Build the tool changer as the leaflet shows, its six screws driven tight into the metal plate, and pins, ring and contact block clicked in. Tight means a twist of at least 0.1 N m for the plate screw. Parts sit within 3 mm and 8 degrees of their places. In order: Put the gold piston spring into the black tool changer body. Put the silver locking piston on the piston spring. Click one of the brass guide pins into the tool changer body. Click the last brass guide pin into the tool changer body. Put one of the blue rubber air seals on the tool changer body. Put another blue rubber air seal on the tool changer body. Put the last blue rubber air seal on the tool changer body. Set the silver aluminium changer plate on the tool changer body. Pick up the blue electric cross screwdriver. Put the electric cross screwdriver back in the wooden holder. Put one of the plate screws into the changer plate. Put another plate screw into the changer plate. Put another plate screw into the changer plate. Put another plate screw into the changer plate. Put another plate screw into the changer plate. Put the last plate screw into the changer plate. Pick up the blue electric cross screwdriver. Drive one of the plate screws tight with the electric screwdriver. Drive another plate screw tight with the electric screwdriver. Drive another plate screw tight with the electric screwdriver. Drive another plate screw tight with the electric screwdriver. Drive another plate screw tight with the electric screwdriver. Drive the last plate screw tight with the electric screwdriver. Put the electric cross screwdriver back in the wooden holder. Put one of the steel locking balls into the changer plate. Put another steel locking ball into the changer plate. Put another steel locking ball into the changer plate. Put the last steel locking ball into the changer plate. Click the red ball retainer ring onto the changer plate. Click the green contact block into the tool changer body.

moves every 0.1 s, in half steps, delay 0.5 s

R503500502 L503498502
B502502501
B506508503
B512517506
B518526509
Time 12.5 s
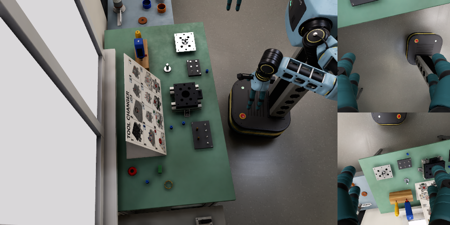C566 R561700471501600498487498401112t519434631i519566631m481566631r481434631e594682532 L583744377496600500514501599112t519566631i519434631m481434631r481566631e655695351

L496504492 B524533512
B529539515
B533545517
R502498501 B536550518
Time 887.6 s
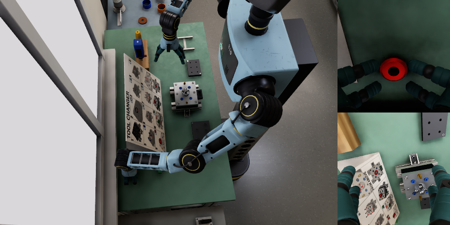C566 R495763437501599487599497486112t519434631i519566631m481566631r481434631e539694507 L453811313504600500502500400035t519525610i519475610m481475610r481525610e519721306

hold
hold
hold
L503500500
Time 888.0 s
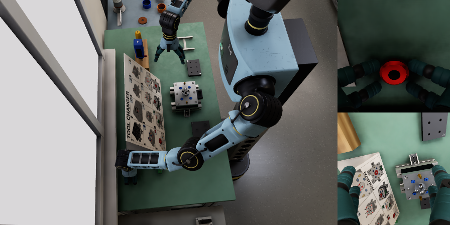C566 R495763437501599487599497486112t519434631i519566631m481566631r481434631e539694507 L453813313504600500502500400035t519525610i519475610m481475610r481525610e519721308

L503502500
hold
L504502498
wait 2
L503500500
hold
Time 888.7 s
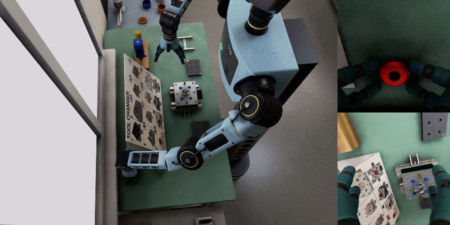C566 R495763437501599487599497486112t519434631i519566631m481566631r481434631e539694507 L453813314504600500502500400035t519525610i519475610m481475610r481525610e518721308

hold
hold
Lt500496499i500504499m500504499r500496499
hold
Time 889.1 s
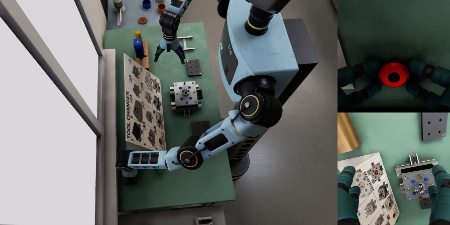C566 R495763437501599487599497486112t519434631i519566631m481566631r481434631e539694507 L453814313504600500502500400034t519525610i519475610m481475610r481525610e518721308

Li500505499m500505499
L503500500t500495500i500505500m500505500r500495500
Lt500495500i500505500m500505500r500495500
Lt500497500i500502500m500505500r500495500
Lt500499499i500502499m500502499r500498499
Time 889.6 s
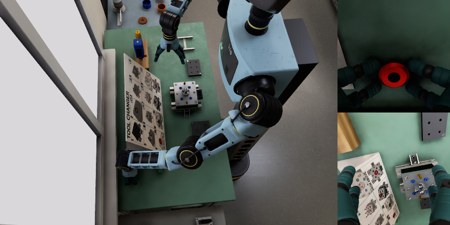C566 R495763437501599487599497486112t519434631i519566631m481566631r481434631e539694507 L453814313504600500502500400030t519523609i519477609m481477609r481523610e518721309

L504502498t500497497i500505496m500505496r500495496
Lt500494496i500509494m500508494r500491494
L504500498t500496497i500507496m500506496r500494496
L503498500
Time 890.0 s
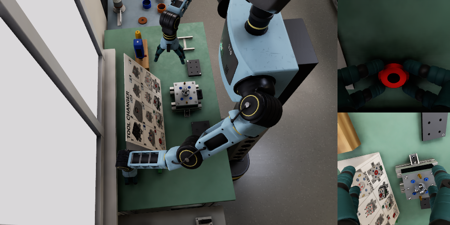C566 R496763437501599487599497486112t519434631i519566631m481566631r481434631e539694507 L453814313504600500502500400022t519519610i519480609m481481609r481519610e518721309

Li500505498
L503500500
hold
L503502500
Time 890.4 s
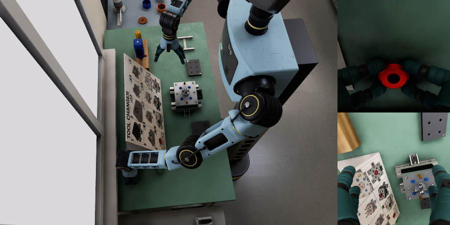C566 R495763437501599487599497486112t519434631i519566631m481566631r481434631e539694507 L453814313504600500502500400020t519518608i519482608m481482608r481518608e518721309

hold
Li500506497m500506497
L503500500t500496498m500507496r500494496
Lt500495498i500508496m500508496r500493496
Lr500492496
hold
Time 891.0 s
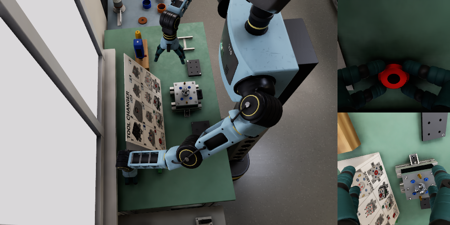C566 R496763437501599487599497486112t519434631i519566631m481566631r481434631e539694507 L453814313504600500502500400020t519518608i519482608m481482608r481518608e517721309

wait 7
L501498498
L501496498
L501494498
L503492500t500497498i500505497m500505497r500495497
L503488500
L504486501
hold
L503492500
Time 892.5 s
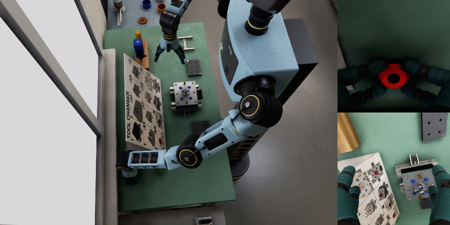C566 R495763437501599487599497486112t519434631i519566631m481566631r481434631e539694507 L453814313504600500502500400019t519518608i519482608m481483608r481518608e518721309

hold
hold
hold
L503492500
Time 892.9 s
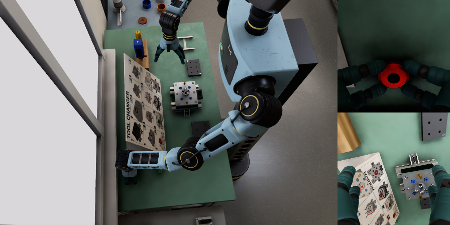C566 R495763437501599487599497486112t519434631i519566631m481566631r481434631e539694507 L453812313504600500502500400019t519518608i519482608m481482608r481518608e519721307

L503488500
L504478498
L505470496
L508462493
L509456492
